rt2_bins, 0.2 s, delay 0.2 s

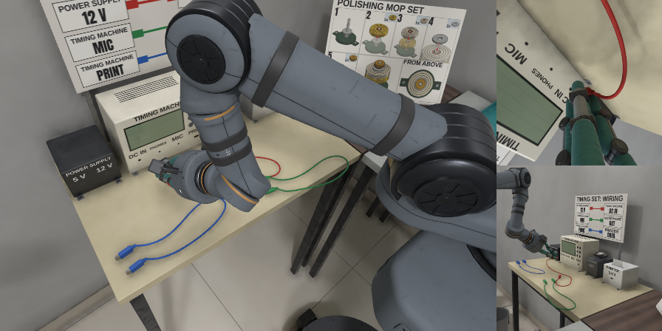R 619 267 62, 81 15 -57, -56 -11 -82, 15. Camera 138 429 633, 50 -44 -75, -59 -80 7

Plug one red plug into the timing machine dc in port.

0 134 135 125 127 128 117 235
